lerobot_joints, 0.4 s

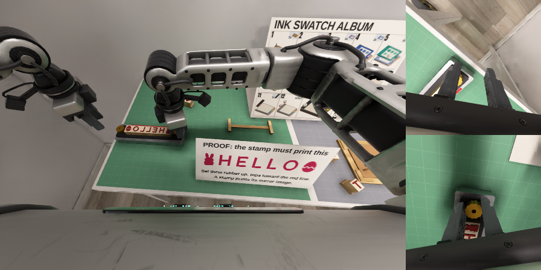R joints 80 2 -91 95 -100 89 -15, 348 79 48, 0 0 -100, -95 -30 0, 24. L joints 100 76 -107 119 -91 83 -21, 363 328 80, 0 -1 -100, 90 44 0, 36. Torso joints 422. Base. Head 0 59. Camera 108 0 420, 52 0 -86, 0 -100 0
{"right_j1.pos": 80.1, "right_j2.pos": 1.6, "right_j3.pos": -91.3, "right_j4.pos": 94.6, "right_j5.pos": -100.1, "right_j6.pos": 89.1, "right_j7.pos": -14.5, "right_grip.pos": 22, "left_j1.pos": 100.1, "left_j2.pos": 76.2, "left_j3.pos": -106.9, "left_j4.pos": 118.9, "left_j5.pos": -91.0, "left_j6.pos": 82.6, "left_j7.pos": -21.2, "left_grip.pos": 33, "t1.pos": 422.4, "forward.pos": 0.0, "left.pos": 0.0, "turn_left.pos": 0.0, "pan.pos": 0.1, "tilt.pos": 58.9}

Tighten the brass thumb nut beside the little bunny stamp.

{"right_j1.pos": 78.6, "right_j2.pos": 1.6, "right_j3.pos": -89.9, "right_j4.pos": 95.2, "right_j5.pos": -101.6, "right_j6.pos": 90.8, "right_j7.pos": 18.1, "right_grip.pos": 19, "left_j1.pos": 100.2, "left_j2.pos": 76.2, "left_j3.pos": -106.9, "left_j4.pos": 119.0, "left_j5.pos": -91.0, "left_j6.pos": 82.6, "left_j7.pos": -21.2, "left_grip.pos": 33, "t1.pos": 422.4, "forward.pos": -0.2, "left.pos": 0.0, "turn_left.pos": 0.0, "pan.pos": 0.1, "tilt.pos": 58.9}
